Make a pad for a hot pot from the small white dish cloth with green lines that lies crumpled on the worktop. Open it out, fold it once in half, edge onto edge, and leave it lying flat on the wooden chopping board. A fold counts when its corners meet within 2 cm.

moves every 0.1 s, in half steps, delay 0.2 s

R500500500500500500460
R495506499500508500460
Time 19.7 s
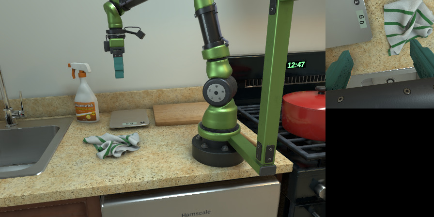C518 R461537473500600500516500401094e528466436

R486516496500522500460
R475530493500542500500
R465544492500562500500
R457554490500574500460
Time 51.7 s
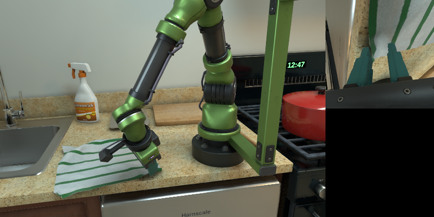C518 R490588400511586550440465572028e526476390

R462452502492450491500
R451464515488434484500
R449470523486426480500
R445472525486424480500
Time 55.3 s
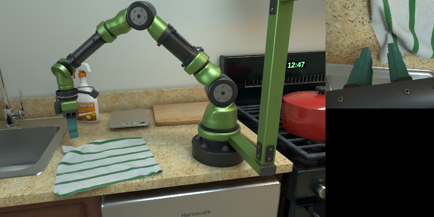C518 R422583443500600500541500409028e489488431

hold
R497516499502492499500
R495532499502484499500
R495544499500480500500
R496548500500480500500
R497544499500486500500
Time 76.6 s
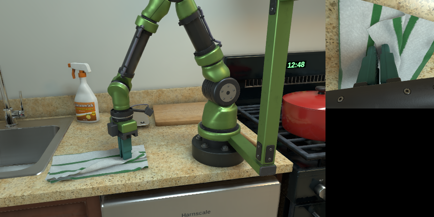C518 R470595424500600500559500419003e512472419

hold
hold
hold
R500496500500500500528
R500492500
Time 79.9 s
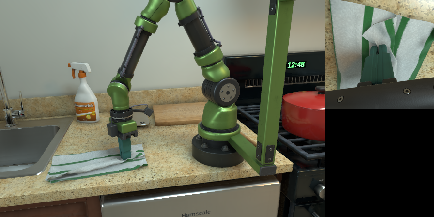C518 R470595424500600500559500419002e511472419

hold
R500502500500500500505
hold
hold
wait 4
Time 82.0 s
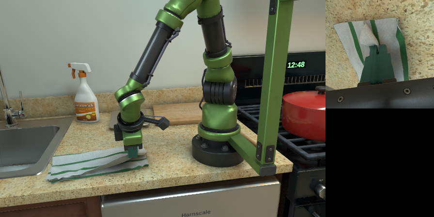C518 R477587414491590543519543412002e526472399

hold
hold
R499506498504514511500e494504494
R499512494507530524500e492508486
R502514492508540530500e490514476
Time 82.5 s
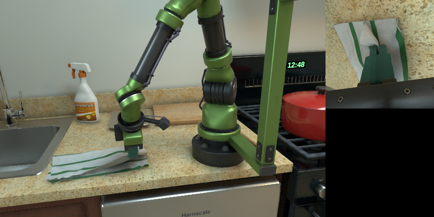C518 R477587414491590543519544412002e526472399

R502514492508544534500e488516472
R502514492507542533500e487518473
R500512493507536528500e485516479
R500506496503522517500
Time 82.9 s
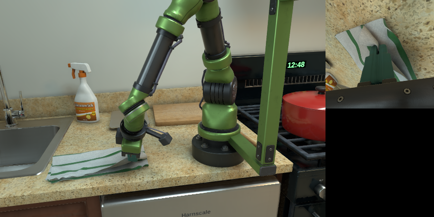C518 R477590412485585551486549414002e524474394

R501502497
R500500500500502500500
R500500500
hold
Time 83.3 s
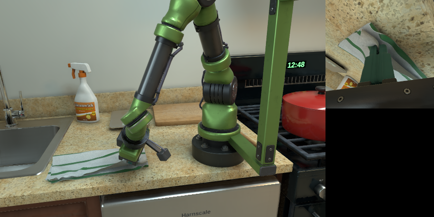C518 R477591411483581556466548420002e522477391

hold
R500500500500500500526
hold
hold
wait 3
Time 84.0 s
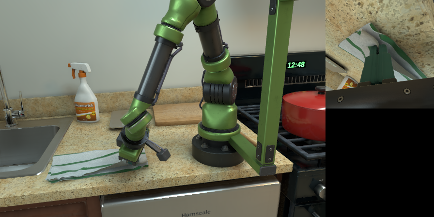C518 R477591411484581556465549420002e522477391

hold
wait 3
R502498499
R504484491e505490516
R504468484498502501500e508480534
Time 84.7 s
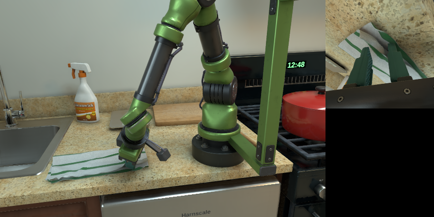C518 R477591411484581556465549420028e522477391

R505456488491506501500
R504452500480512498500
R501460525461524497500
R494470550446534494500
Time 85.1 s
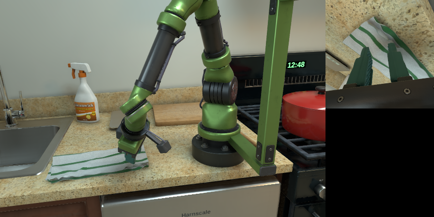C518 R478584409485584553463545419028e524473398

R490474559440538493500
R489474557444536495500
R491478544455528498500
R494484529469518499500
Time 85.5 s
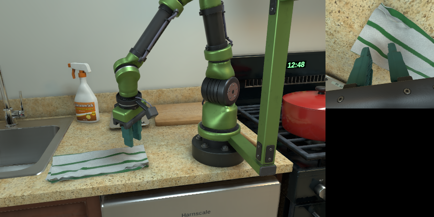C518 R477577420499599514441511420028e532465422

R496492514486508499500
hold
R500500500500500500500
hold
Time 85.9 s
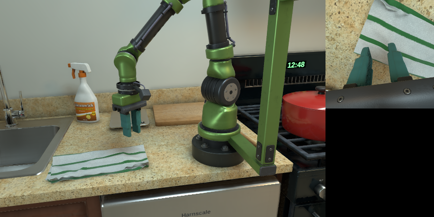C518 R476574424500600500435500424028e534465425

R500502500500502500510
R503506501500510500500
R508512502500520500500
R515522503500536500500
R521530504499552498500
R521532504500558500500
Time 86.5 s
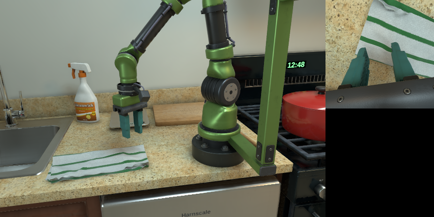C518 R477576425500600500429500429038e534465425

R520532507502556499500
R516524504500544500500
R511516503500530500500
R505508501500514500500
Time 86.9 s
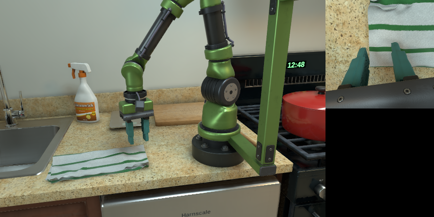C518 R481582426500600500407500462038e531465424

R502502499500504500500
hold
R500500500
R500502500
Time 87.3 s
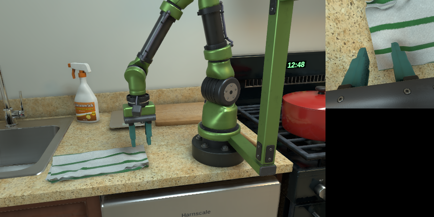C518 R483584426500600500403500476038e530465423

R500514500
R500528500
R498536501
R498540501
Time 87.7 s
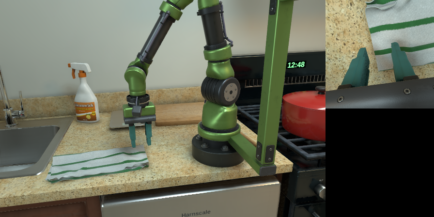C518 R483586426500600500403500475038e527466421

R500536500
R500528500
R500516500
hold
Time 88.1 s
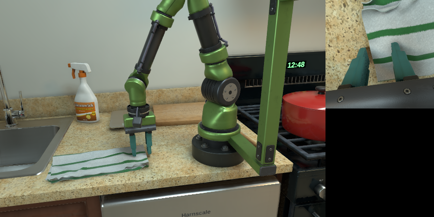C518 R482594426500600500403500475038e520468419

hold
hold
hold
R500502500500500500495
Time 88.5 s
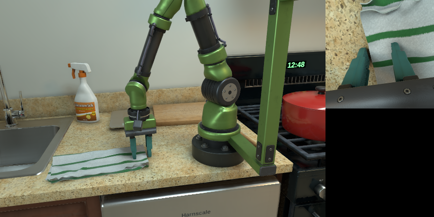C518 R482595426499600500403499475038e518469418

hold
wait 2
R502502499501500497495
hold
R502502499499500498495
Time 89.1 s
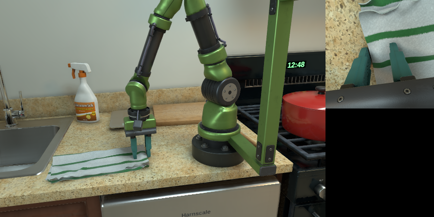C518 R482595426500600500403500475028e518469418

hold
R503502501500500500495
hold
R503502501502500499495
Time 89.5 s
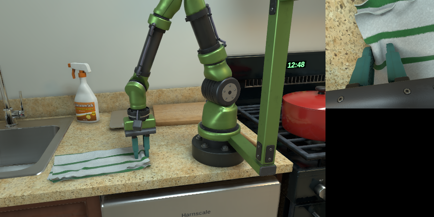C518 R482595426500600500403500475019e518469418

hold
R502502499499500498496
hold
R500502500500500500497
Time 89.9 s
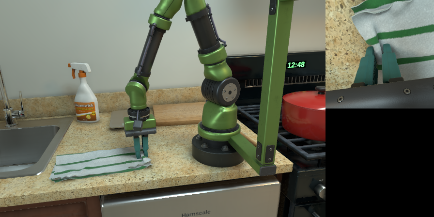C518 R482595426499600500403500475011e518469418

hold
R500502500500500500497
hold
hold
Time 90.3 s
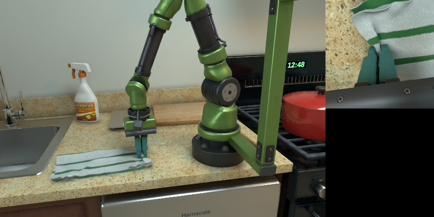C518 R482595426500600500403500475004e518469418

hold
R494484497502500492500
R486462496504500486500
R475432493506500478500
R468406493508502470500
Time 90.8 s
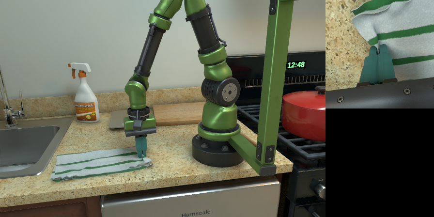C518 R482593425503600501403503475004e520469418

R464392493509502464500
R465386495508502463500
R470382504510502462500
R475380517510502462497
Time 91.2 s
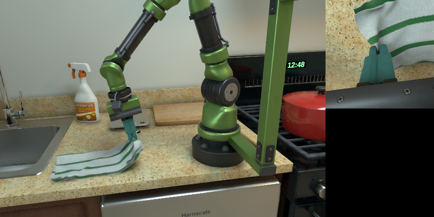C518 R475573424525597506406525477003e520469416

R481382532507502468500
R488386544504504475500
R499394558504504479505
R506400570505504481500
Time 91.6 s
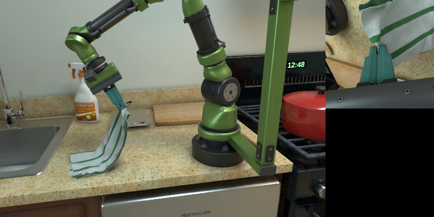C518 R470551427545589511414547480003e516470416

R512408584505504481500
R514420591503504482500
R516436595504504486500
R515452598505502493500
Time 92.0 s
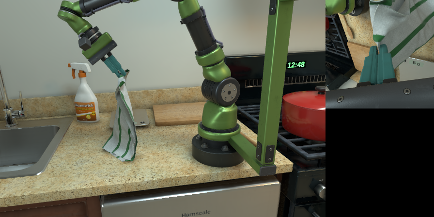C518 R471527444559580512421560485003e512471420

R515468598506502499500
R515480598505502501500
R515490598504502502500
R515496598505502504500
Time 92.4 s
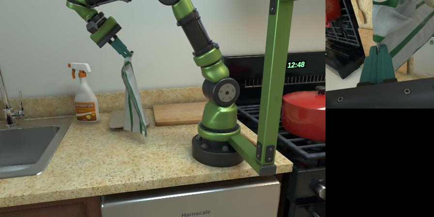C518 R474519462562577512423563488003e510472424

R516500599506502503500
R513500599506502503500
R513500599505502504500
R515500598505502504500
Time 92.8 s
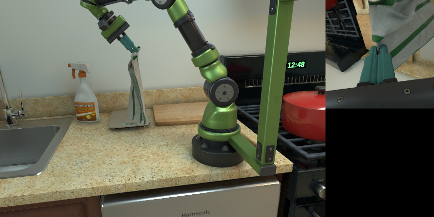C518 R477517483561578514422562492003e506474431

R515500598506502503500
R513500594506502503500
R512500576505502504500
R509500555504502502500
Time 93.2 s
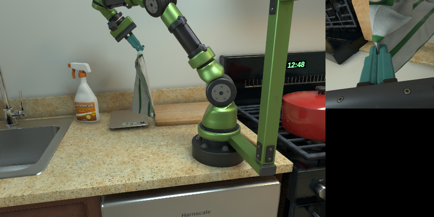C518 R480517504559579515420560495003e501478440

R503498529
hold
hold
hold
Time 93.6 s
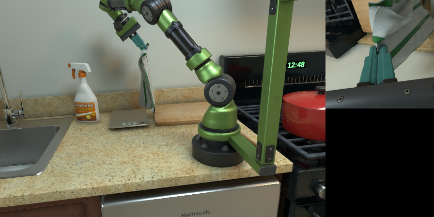C518 R482517516558580516419559498003e498483448

hold
R500500500
hold
hold
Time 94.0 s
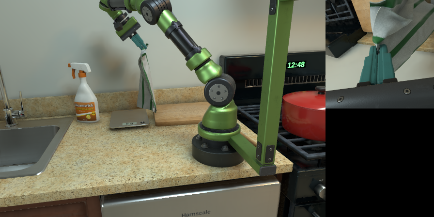C518 R482517516558580516419559498003e498483448

hold
hold
hold
hold
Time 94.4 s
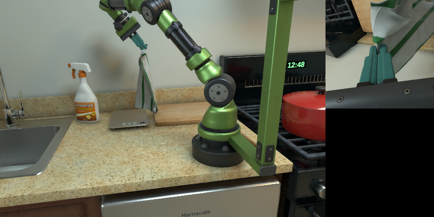C518 R482517516558580516419559498003e498483448

hold
hold
hold
hold
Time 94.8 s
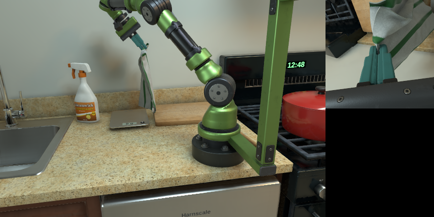C518 R482517516558580516419559498003e498483448

hold
hold
hold
hold
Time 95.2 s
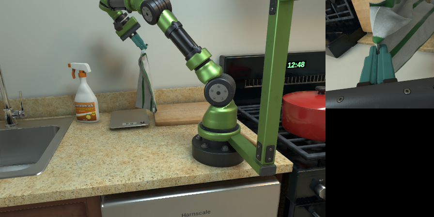C518 R482517516558580516419559498003e498483448

hold
hold
hold
hold
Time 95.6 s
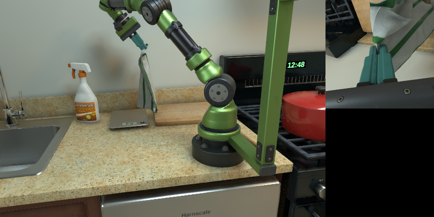C518 R482517516558580516419559498003e498483448

hold
hold
hold
hold
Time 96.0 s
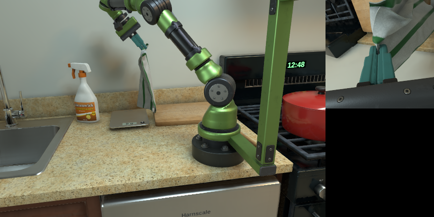C518 R482517516558580516419559498003e498483448

hold
hold
hold
hold
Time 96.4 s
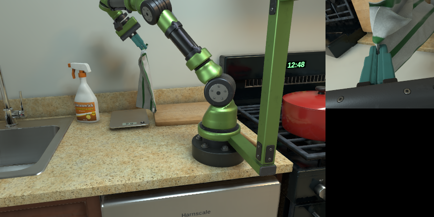C518 R482517516558580516419559498003e498483448

hold
hold
hold
hold
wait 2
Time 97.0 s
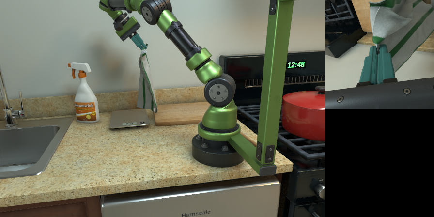C518 R482517516558580516419559498003e498483448

hold
hold
hold
hold
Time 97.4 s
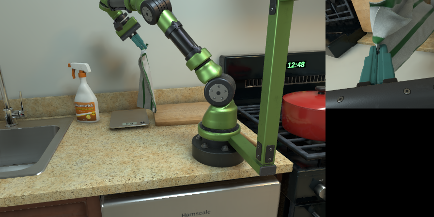C518 R482517516558580516419559498003e498483448

R514510501499500498500
R533522504496500498500
R550534506493500495500
R560540507492500493500
R564544507490500494500
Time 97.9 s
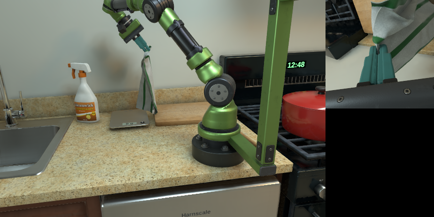C518 R488521517560579514420561496003e501480447

R564544507490500494500
R564546507493500495500
R565550508495500496500
R571558510
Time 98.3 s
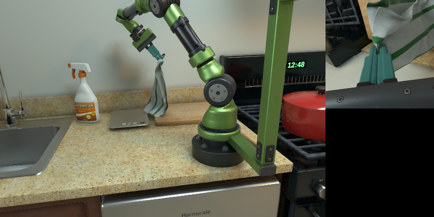C518 R502531519563577509423563492003e505477447

R575564510498500501500
R577568509
R577570509
R575568510
